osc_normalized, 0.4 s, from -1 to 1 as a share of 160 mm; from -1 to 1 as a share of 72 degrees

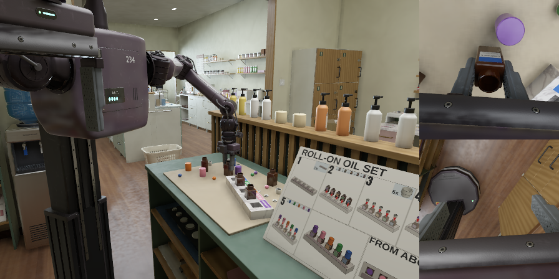R 402 -400 427, 0 0 -100, 0 -100 0, 110. L 218 578 53, 1 0 -100, 91 -42 1, 34. Base. Camera 666 -571 478, -42 88 -23, 90 43 -1

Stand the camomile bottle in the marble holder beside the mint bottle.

[-0.002, 0.002, 0.001, 0.000, 0.000, 0.000, -1.00, 0.055, -0.084, 0.207, -0.001, 0.001, -0.049, 0.59, 0.000, 0.000, 0.000]
